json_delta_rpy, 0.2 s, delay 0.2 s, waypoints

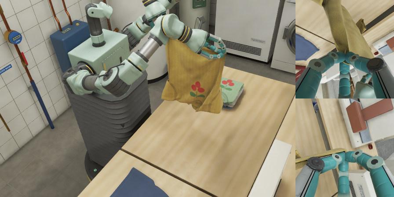R 655 35 1263, 72 45 -54, 66 -67 33, 0, tips 0 -6 147, 6 4 145, -7 1 148. L 396 56 1262, 54 -12 -84, 22 98 0, 0, tips 0 9 148, 7 -4 148, -7 -4 148. Base. Camera 1013 -897 1900, -47 59 -65, 83 56 -9

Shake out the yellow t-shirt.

{"right": {"position": {"x": -0.7, "y": 15.7, "z": -2.5}, "rotation": {"roll": -0.1, "pitch": -0.2, "yaw": 0.1}, "grip": 0.24, "thumb": {"thumb_x": 0.0, "thumb_y": 26.5, "thumb_z": -18.3}, "index": {"index_x": -29.0, "index_y": -16.9, "index_z": -24.7}, "middle": {"middle_x": 32.3, "middle_y": -16.0, "middle_z": -28.9}}, "left": {"position": {"x": -3.3, "y": 13.9, "z": 1.0}, "rotation": {"roll": -0.3, "pitch": 0.0, "yaw": -0.4}, "grip": 0.28, "thumb": {"thumb_x": 0.0, "thumb_y": -29.0, "thumb_z": -19.7}, "index": {"index_x": -34.3, "index_y": 19.6, "index_z": -31.6}, "middle": {"middle_x": 34.0, "middle_y": 20.1, "middle_z": -30.4}}, "base": {"forward": 0.1, "left": -0.2, "turn_left": 0.0}}
